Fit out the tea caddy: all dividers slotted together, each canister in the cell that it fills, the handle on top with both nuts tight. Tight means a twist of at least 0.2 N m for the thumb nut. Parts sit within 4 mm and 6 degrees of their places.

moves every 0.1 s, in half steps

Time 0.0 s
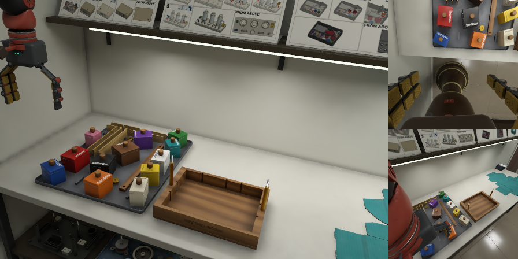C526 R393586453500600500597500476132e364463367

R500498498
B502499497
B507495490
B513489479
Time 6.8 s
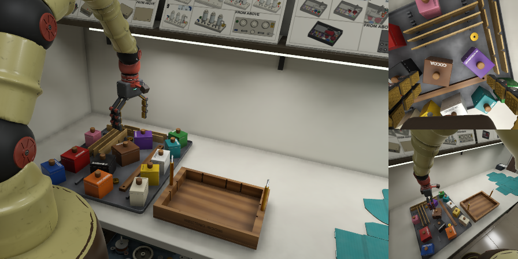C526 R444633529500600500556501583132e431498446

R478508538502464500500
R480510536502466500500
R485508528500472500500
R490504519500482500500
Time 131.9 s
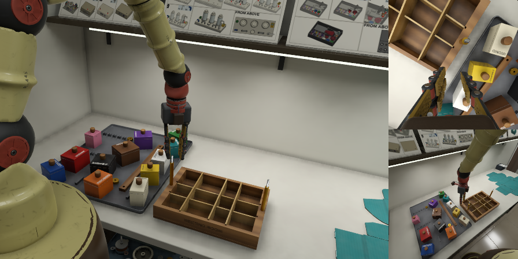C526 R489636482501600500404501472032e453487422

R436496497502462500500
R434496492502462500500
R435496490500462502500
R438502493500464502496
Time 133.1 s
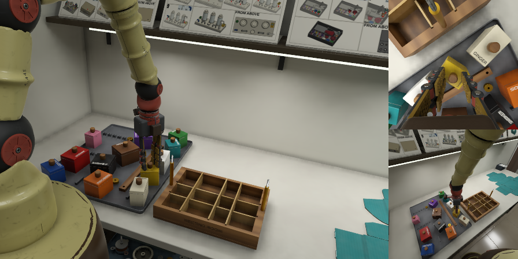C526 R469647480501600500423501436034e445490427

hold
hold
hold
R500496498500500500466
hold
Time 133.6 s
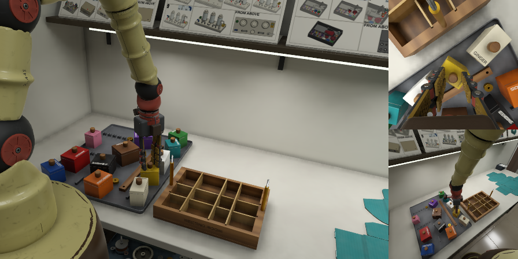C526 R469647481501600500423501436034e445490427

hold
hold
hold
hold
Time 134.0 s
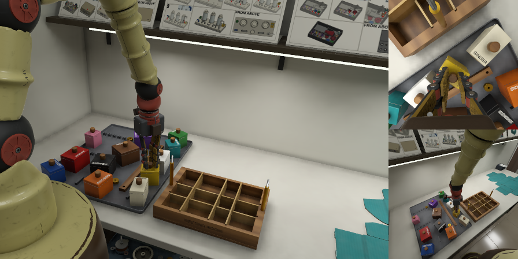C526 R469647481501600500423501436019e445490427

hold
hold
hold
hold
R500474496
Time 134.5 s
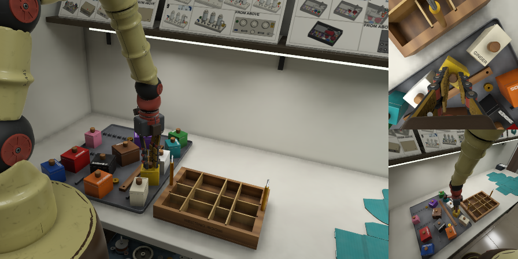C526 R469647481501600500423501436018e445490427

R500446496
R500416498
R502404496
R512402499500494500500
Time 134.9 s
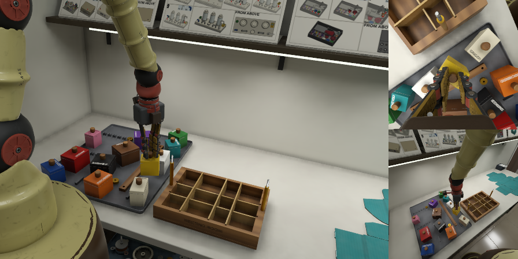C526 R469633480501600501423502436018e442482420

R525414497498488502500
R555444496498478502500
R586474492500470500500
R600494489500464500500
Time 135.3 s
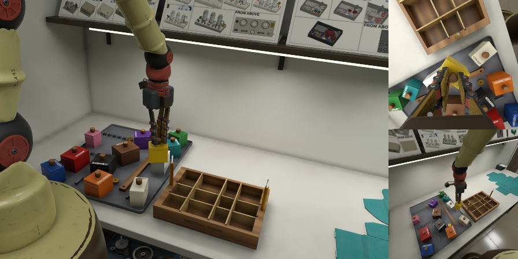C526 R479622480500600500433500426018e444478414

R600496489500462500500
R593496481500462498500
R584494470500462498500
R572496448500462498500
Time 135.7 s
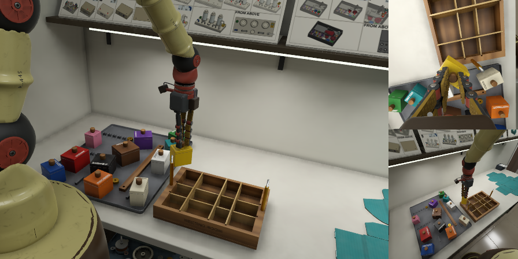C526 R498622477500600500454500411018e453480414

R563496429500462498500
R554498416500462498500
R552496413500462498500
R551496411498462498500
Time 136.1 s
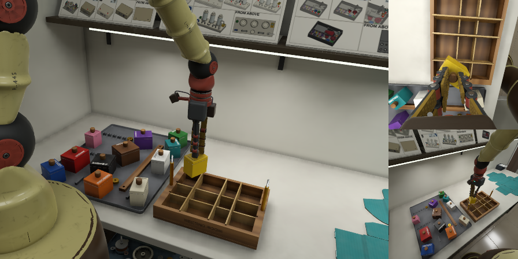C526 R510622462500600501479501402018e458479407

R549498409498464498500
R547498409498464500500
R547496411498462500500
R547496411498462500500
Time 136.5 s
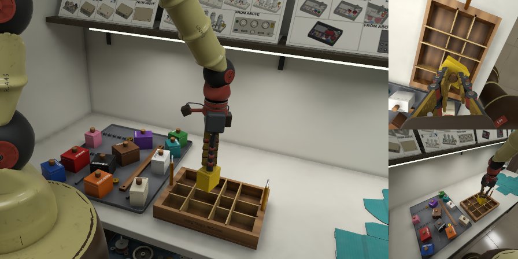C526 R520622444500600501505501400018e461477399

R546500415498464498500
R539524428498470498500
R528546447498476498500
R514552469498486500500
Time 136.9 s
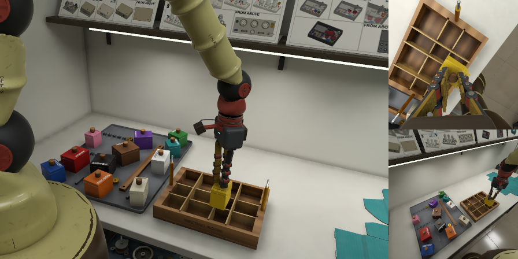C526 R528627430500600501526501404018e467479394

R503540488
R498520500
hold
hold
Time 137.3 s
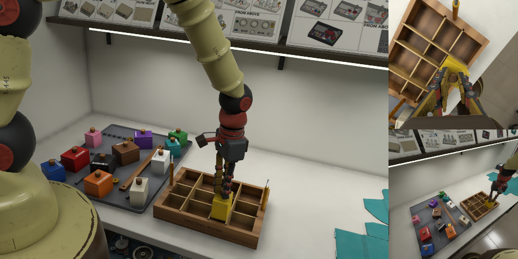C526 R529633429500600500529500404018e470482395

hold
hold
hold
hold
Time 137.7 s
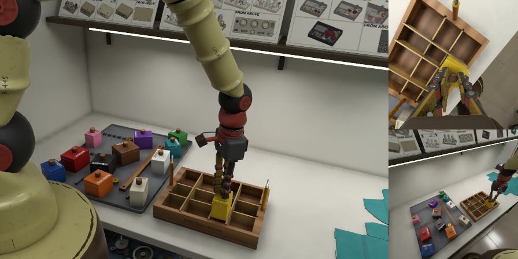C526 R528632429500600500529500404018e470482395

R498496500
hold
R498496500
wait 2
R498498500
R498498502500502500500
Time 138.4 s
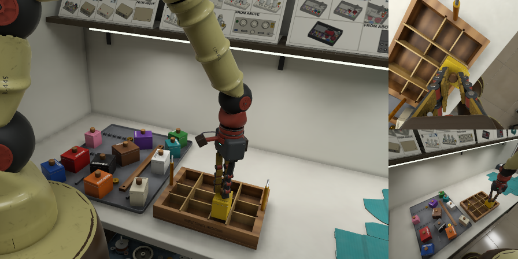C526 R528633429500600500528500404018e470482395

R498502502
R498504500
R498506498
R498506498
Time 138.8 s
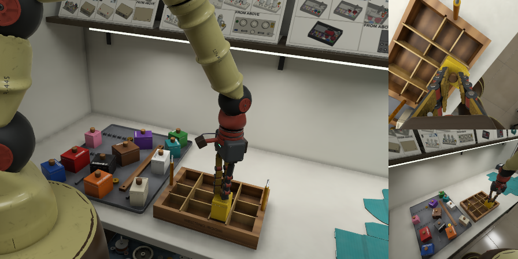C526 R528634429500600500528500404018e471483396

R498508500
R498508500
R498508500
R498508498
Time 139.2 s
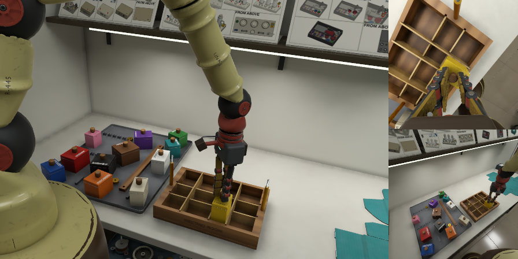C526 R528636429500600500528500404018e472484396

R498510498
R498510498
R498510498
R498508498
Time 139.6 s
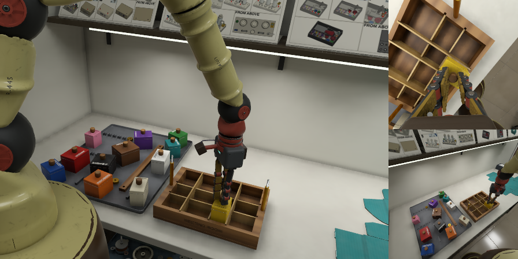C526 R529639429500600500528500404018e473486397

R498508500
R496508500
R496510500
R498510500
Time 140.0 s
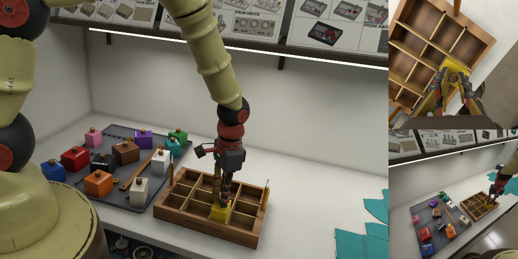C526 R528642429500600500528500404018e474487398

R498510498
R500508498
R498508498
R498506500
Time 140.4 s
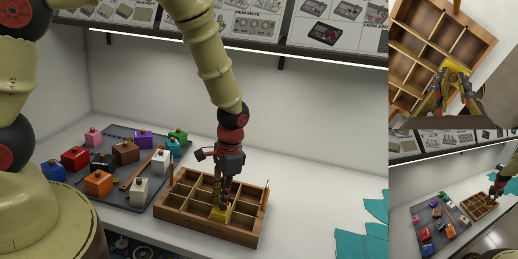C526 R528644429500600500528500404018e476488399

R498506500
R498502500
R498496500
hold
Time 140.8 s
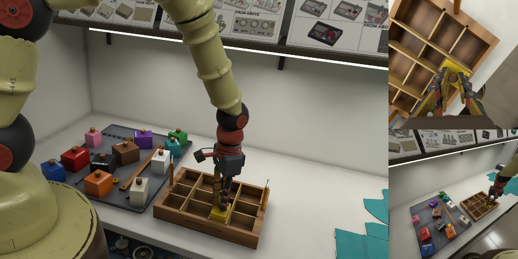C526 R528645429500600500528500404018e476489399

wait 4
R498498498500500500516
hold
hold
hold
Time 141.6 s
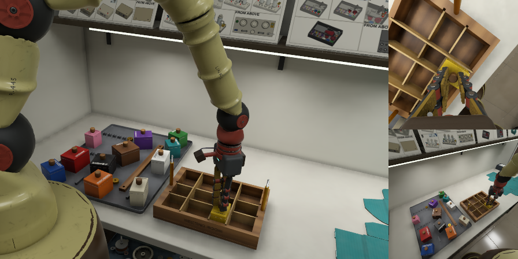C526 R528645429500600500528500404020e476489399

hold
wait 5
R498496498
hold
hold
